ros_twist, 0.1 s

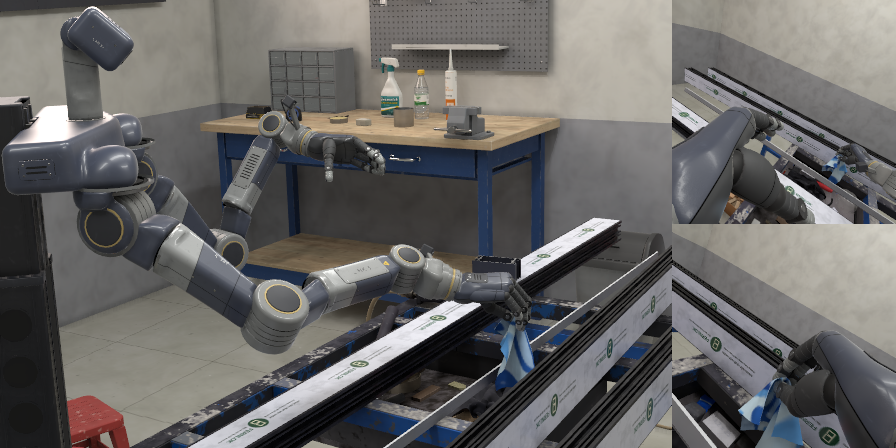R 775 -161 903, 55 4 -84, 80 -31 51, 0, tips 16 47 121, 21 57 125, 5 53 123, -12 51 122, -28 54 109. L 559 239 1127, 17 -85 -50, -98 -9 -18, 96, tips 15 12 123, 21 -106 124, 4 -106 125, -13 -107 122, -28 -104 102. Camera 180 -1829 1520, 15 96 -24, 98 -17 -4

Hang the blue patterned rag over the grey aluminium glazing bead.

right_twist: {linear: {x: -0.038, y: 0.043, z: -0.088}, angular: {x: 0.00, y: 0.00, z: 0.00}}
right_gripper: {position: 0.000}
right_thumb: {thumb_x: 0.001, thumb_y: 0.009, thumb_z: 0.002}
right_index: {index_x: 0.000, index_y: 0.000, index_z: 0.000}
right_middle: {middle_x: 0.000, middle_y: 0.000, middle_z: 0.000}
right_ring: {ring_x: 0.000, ring_y: -0.017, ring_z: 0.000}
right_little: {little_x: 0.000, little_y: 0.000, little_z: 0.000}
left_twist: {linear: {x: 0.000, y: 0.000, z: 0.000}, angular: {x: 0.00, y: 0.00, z: 0.00}}
left_gripper: {position: 0.096}
left_thumb: {thumb_x: 0.000, thumb_y: 0.000, thumb_z: 0.000}
left_index: {index_x: 0.000, index_y: 0.000, index_z: 0.000}
left_middle: {middle_x: 0.000, middle_y: 0.000, middle_z: 0.000}
left_ring: {ring_x: 0.000, ring_y: 0.000, ring_z: 0.000}
left_little: {little_x: 0.000, little_y: 0.000, little_z: 0.000}
